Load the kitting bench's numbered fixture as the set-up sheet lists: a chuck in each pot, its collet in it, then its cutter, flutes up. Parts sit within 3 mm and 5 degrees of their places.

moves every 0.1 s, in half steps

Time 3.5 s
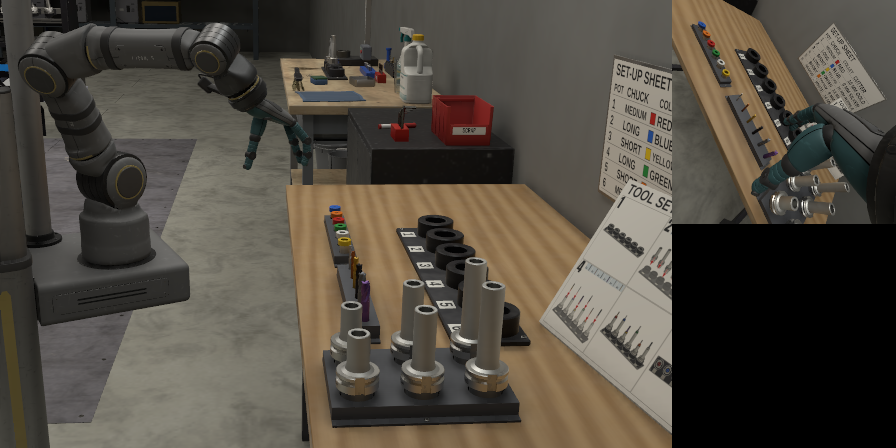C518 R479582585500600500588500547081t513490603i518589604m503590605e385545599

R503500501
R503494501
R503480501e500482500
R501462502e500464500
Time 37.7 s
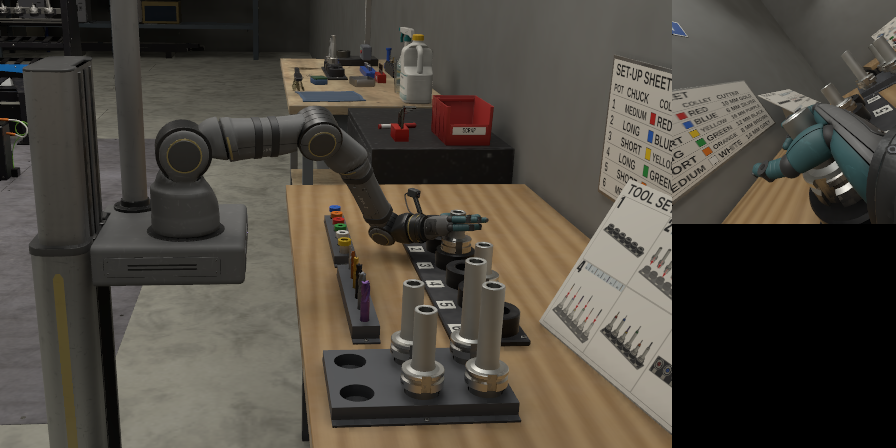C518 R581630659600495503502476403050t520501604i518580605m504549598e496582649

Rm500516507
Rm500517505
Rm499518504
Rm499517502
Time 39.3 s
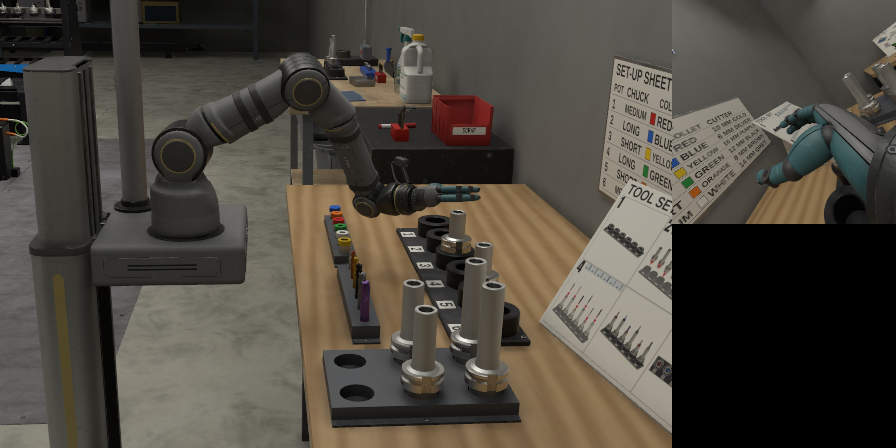C518 R571608637600497504503478402067t513500604i520579605m505579605e489555635

R455486389
R457488388503502501500
R458490387503500501500
R458492385504500500500
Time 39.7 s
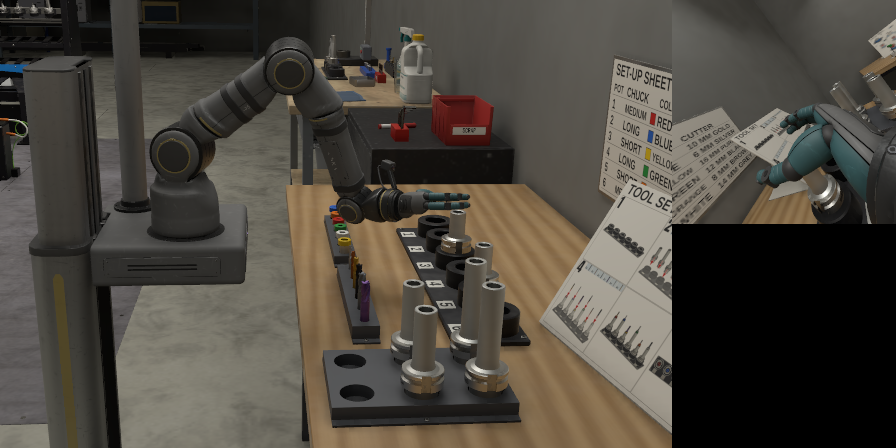C518 R563606618600497503502480402067t513500604i520579605m505579605e483547626

R460496385
R461498384503502503500
R464498385
R464498385503500503500
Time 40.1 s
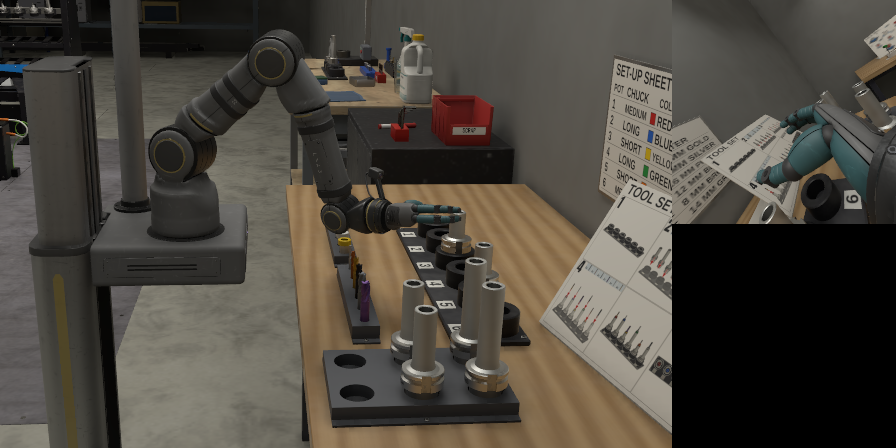C518 R555606593600498503502482402067t513500604i520579605m505579605e478543618

R466500384503500501500
R465502382503500501500
R468504383503502501500
R469504383503502503500
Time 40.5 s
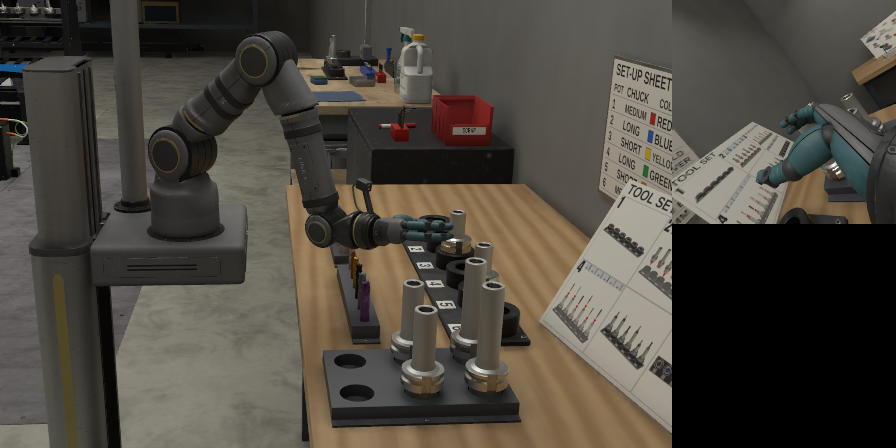C518 R548606571600499503502484401067t513500604i520579605m505579605e474542610

R472506384
R472508384503500501500
R477510395504500500500
R484512411
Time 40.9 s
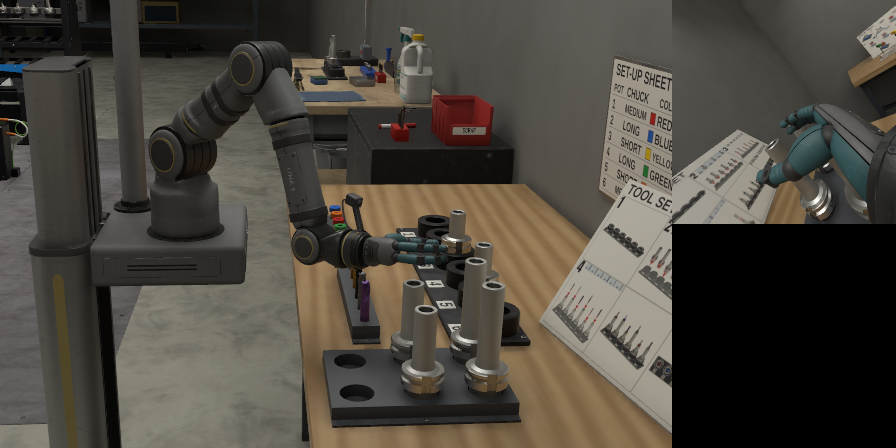C518 R544608550600499503503487401067t513500604i520579605m505579605e472545602

R490512437503500501500
R495516463
R497514484
hold
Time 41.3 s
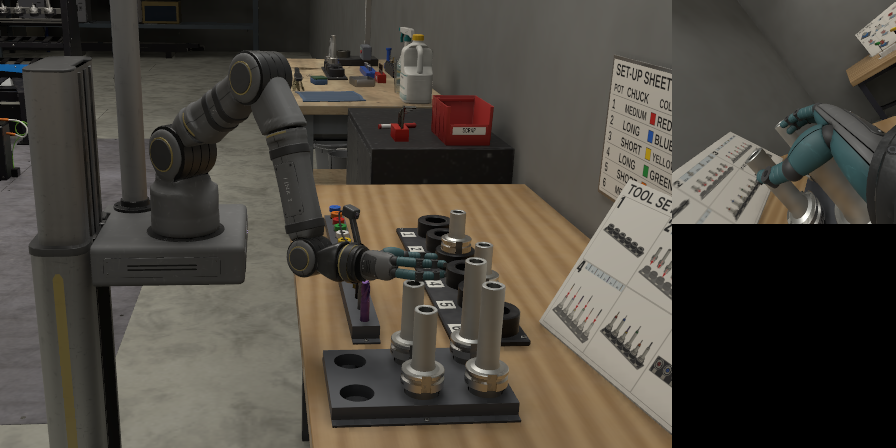C518 R542611543600499503503487401067t513500604i520579605m505579605e472549598

hold
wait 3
R503500501
hold
R503500501501500502500
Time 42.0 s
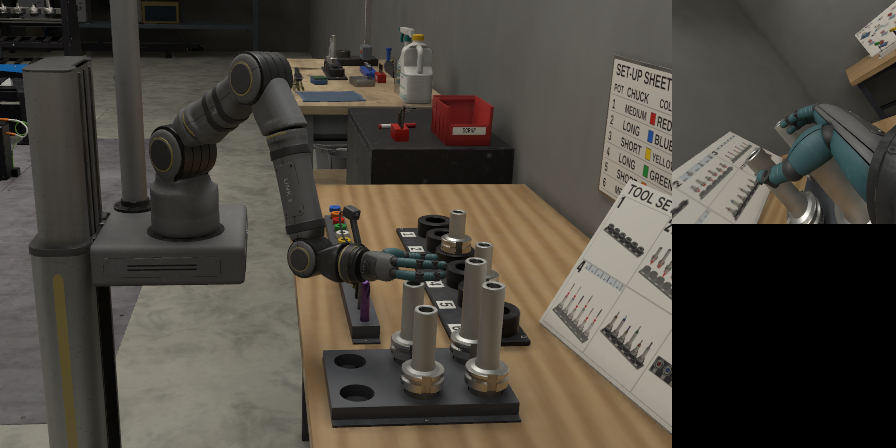C518 R543611543600500503503488401067t513500604i520579605m505579605e472549597

R501500502
hold
hold
R500514500
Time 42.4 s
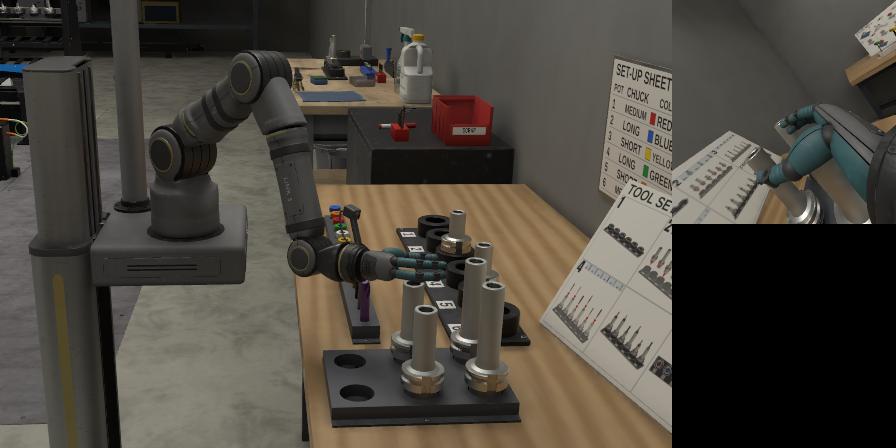C518 R543611543600500503503488401067t513500604i520579605m505579605e472549598

R500532500
R500548500
R502554499
R504552500
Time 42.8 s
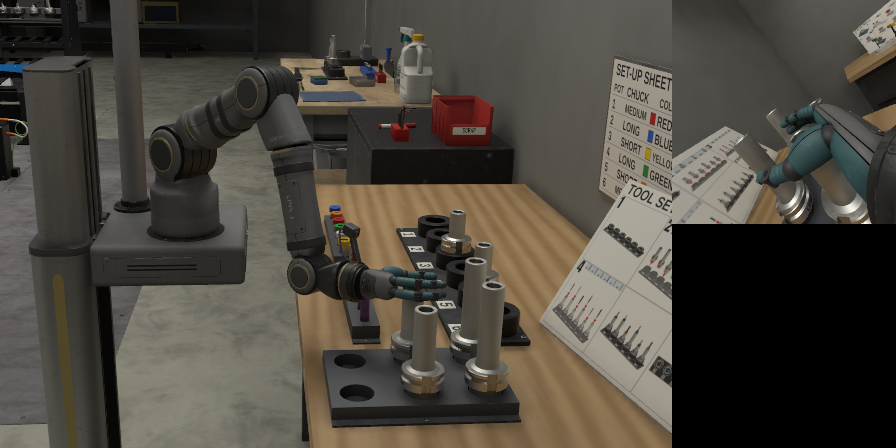C518 R543620543600500503503488401067t513500604i520579605m505579605e475554595

R509544501
R516528502
R520514500
R513506501
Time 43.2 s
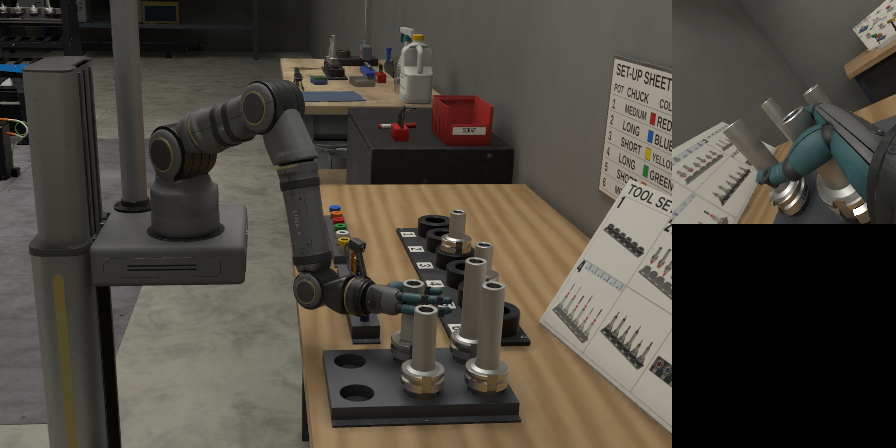C518 R546625543600500503503488401067t513500604i520579605m505579605e478560593

hold
hold
hold
Rt502515500i498488500m498487500
Rt503526501i498482500m498488502
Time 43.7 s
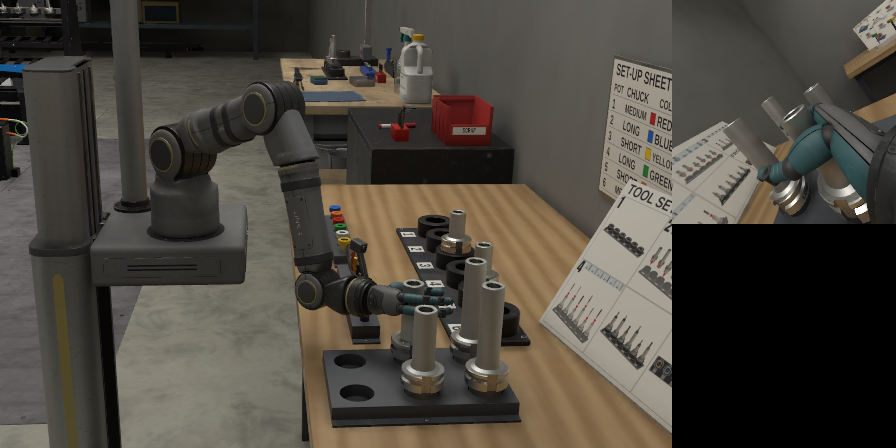C518 R546625543600500503503488401053t514507605i519572606m504573605e478561593

Rt503528499m499484499
Rt504532491m500483495
Rt505533485m501483495
Rt505530482m501484493
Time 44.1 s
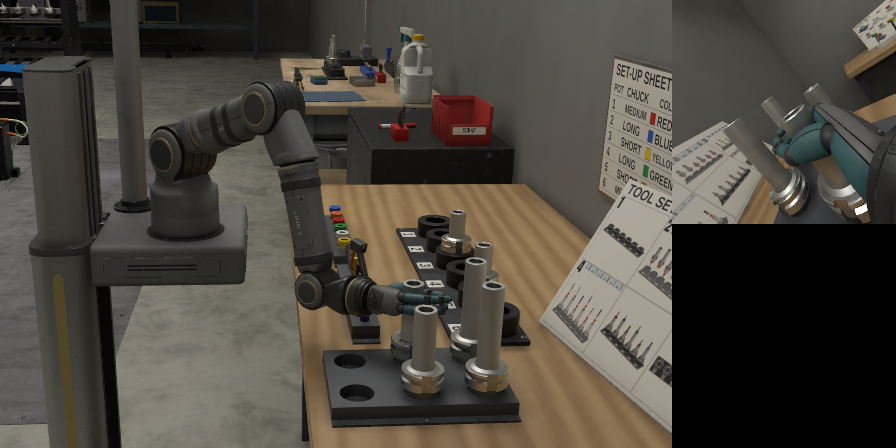C518 R546625543600500503503488401000t519546595i518561605m504552601e478560593

Rt504524480m501485491
Rt503519482m500486491
Rt502516481i499499500m500487489
Rt501514484m500489488
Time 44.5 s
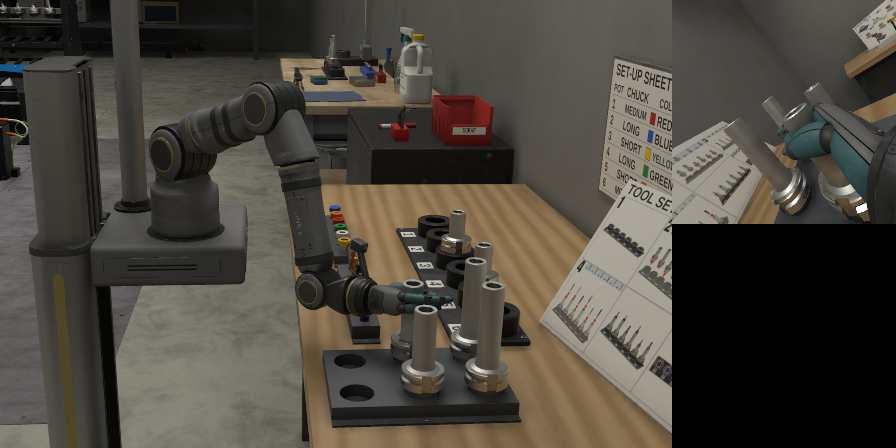C518 R546625543600500503503488401000t521560585i518563606m504534589e478561593

R499498498i499496500m500490488
Rt502513485i499494499m501492487
Ri500492498m501493487
Ri501492498m501494487
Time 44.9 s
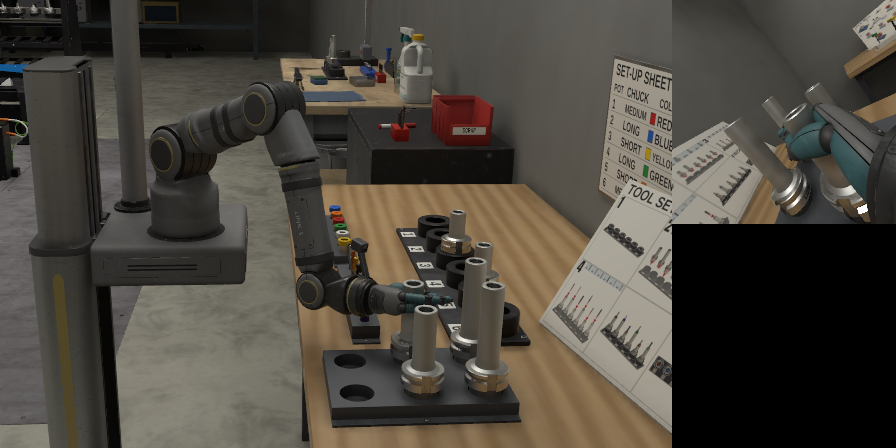C518 R546625543600500503503488401000t520560585i517561605m505527575e478561593

hold
hold
Ri500500501m499496488
Ri499500502m499496487
Ri499498502
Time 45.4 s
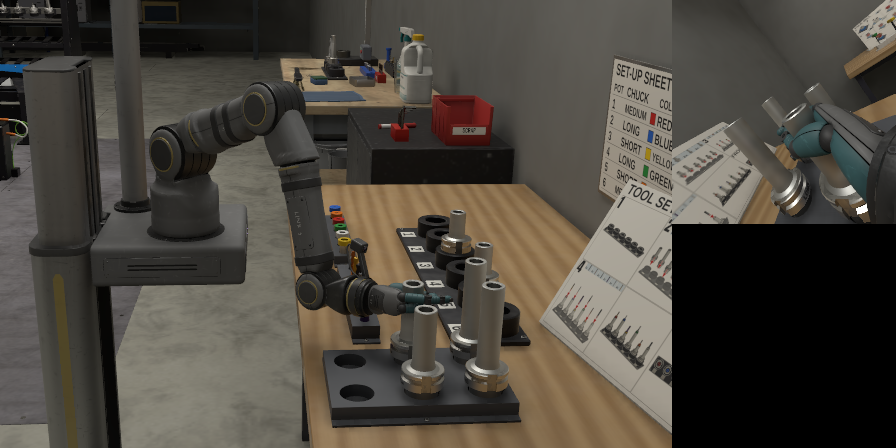C518 R546625543600500503503488401000t520560583i518565606m504527571e478561593

Ri499494501
R500496500500500500500i499491500m500495491
R500482500i499490499
R501462502
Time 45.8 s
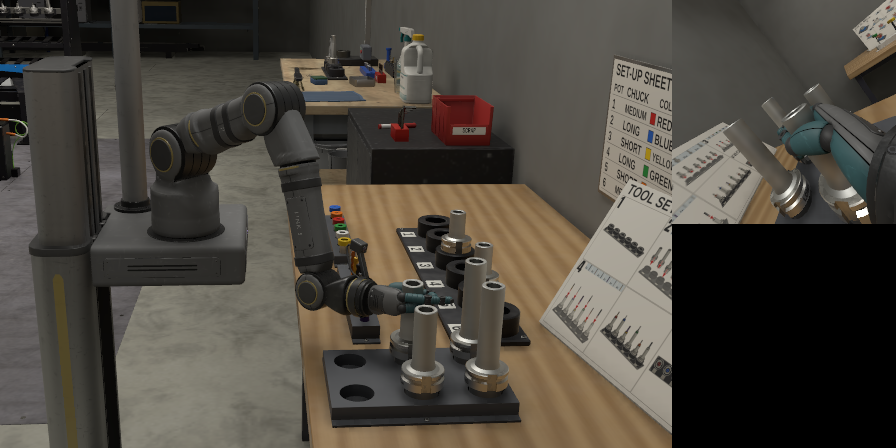C518 R546624543600499503503487401000t520560584i517565607m504525567e478561593

R502440504
R501428508
R508410518498500501500
R516402532496502502500
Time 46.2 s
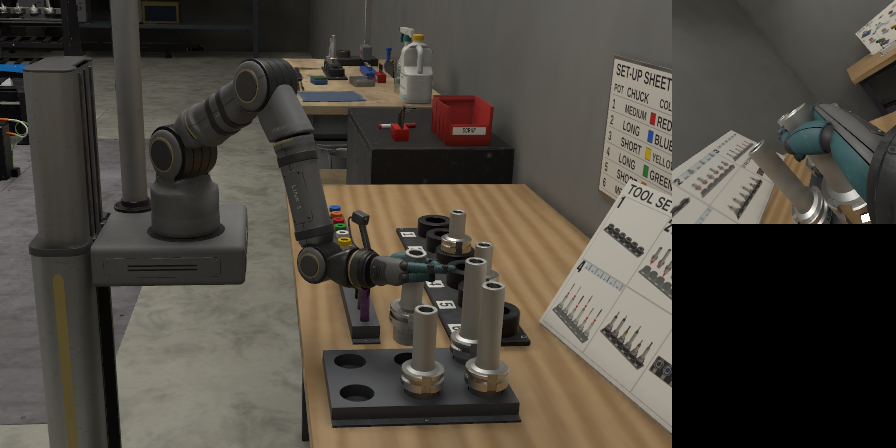C518 R547610545600498502502487401000t521560584i517564607m504524566e474551597

R534410555496500502500
R548428573496500502500
R567454585496500500500
R580478590496500500500
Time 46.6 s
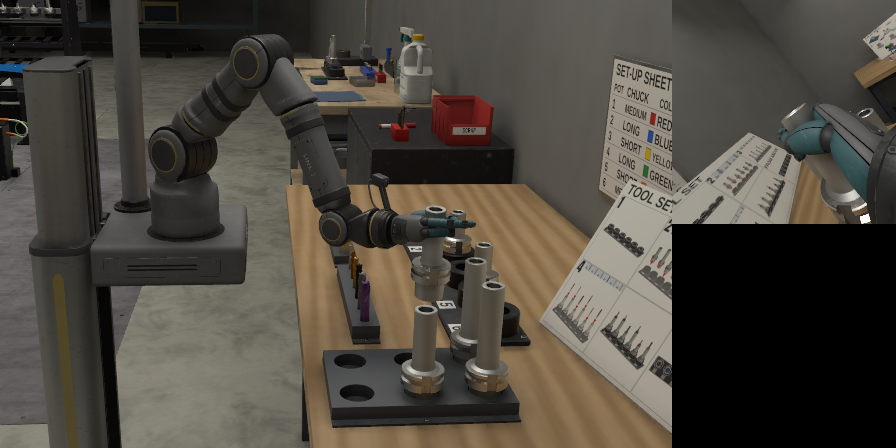C518 R557599558600496502502484401000t521560584i517564607m504524566e472543606

R590500590496500500500
R594514584496500502500
R596526577496500502500
R594532568496500502500
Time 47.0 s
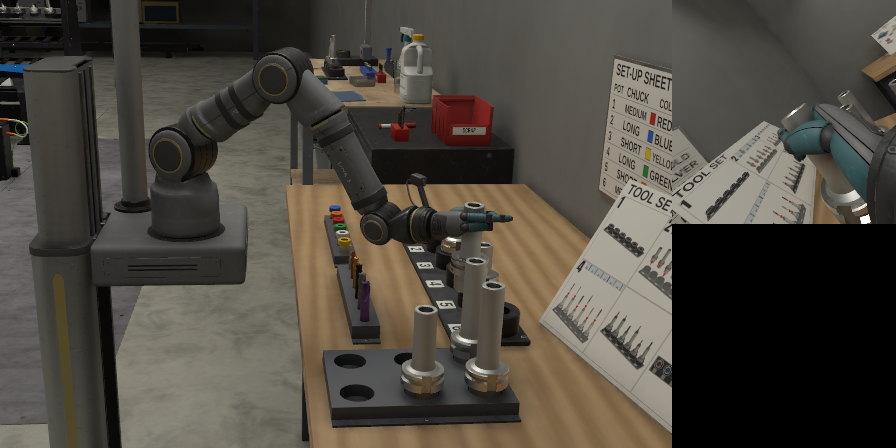C518 R575603574600495502501482402000t521560584i517564607m504524566e481549611

R584532553496500500500
R566528537496500502500
R540524518496500502500
R518518507
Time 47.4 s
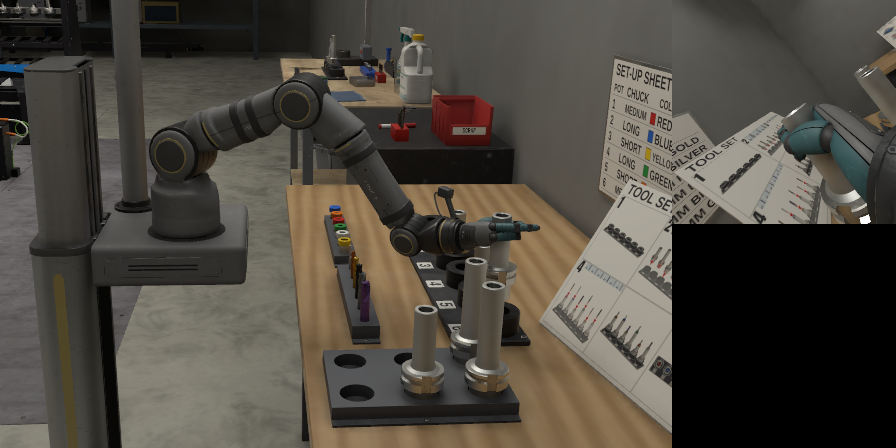C518 R587609581600493502501480402000t521560584i517564607m504524566e489560614

R503510501
hold
R497496499498500505500
hold
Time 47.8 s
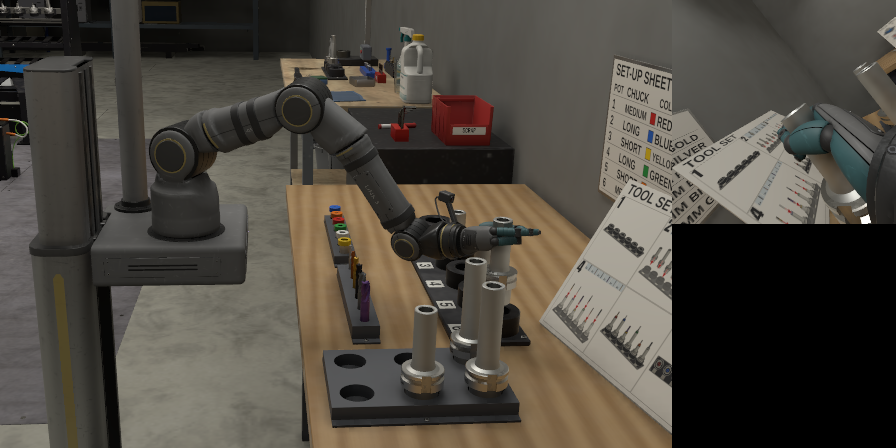C518 R587610581600494502501479402000t521560584i517564607m504524566e490562614

hold
R497494499500500504500
hold
hold
